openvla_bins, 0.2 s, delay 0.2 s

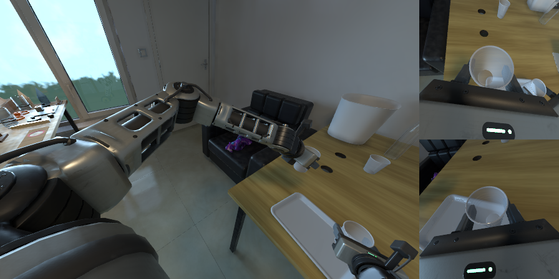R 436 295 431, 51 -4 86, 82 33 -47, 60. L 352 72 509, 74 35 58, 35 53 -77, 60. Base. Head 38 35. Camera 550, 0 -82 -57

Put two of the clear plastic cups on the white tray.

128 129 128 128 128 128 138 128 128 128 128 128 128 138 128 128 128 128 128
